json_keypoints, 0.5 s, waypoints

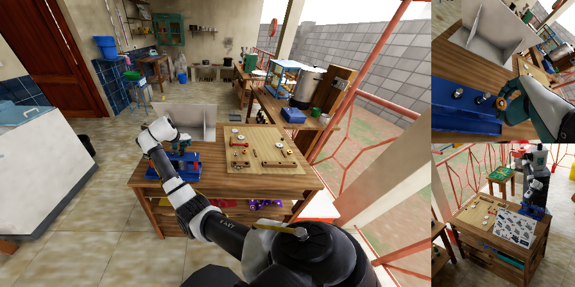R 602 -287 958, 0 -1 -100, 53 -85 1, 25, tips 15 27 124, 24 67 125, 6 67 125, -10 42 56, -22 42 51. Base. Head -40 36. Camera 87 -59 1432, 59 -52 -62, -64 -76 4
{"arm": {"points": [601.4, -285.4, 1077.9, 589.7, -267.5, 957.8, 613.5, -305.6, 958.1], "thumb": [15.2, 26.8, 124.0], "index": [23.6, 66.8, 125.0], "middle": [6.4, 66.7, 125.0], "ring": [-9.9, 42.4, 56.0], "little": [-21.8, 41.9, 51.0]}, "base": [0.0, 0.0, 0.000], "head": [-0.700, 0.620]}

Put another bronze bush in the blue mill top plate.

{"arm": {"points": [599.7, -285.1, 1063.0, 593.4, -273.9, 942.8, 609.1, -299.3, 943.3], "thumb": [16.3, 39.5, 120.5], "index": [22.7, 60.4, 123.2], "middle": [6.3, 60.2, 122.9], "ring": [-10.0, 43.0, 55.9], "little": [-21.1, 41.1, 51.6]}, "base": [-0.2, 0.2, 0.000]}
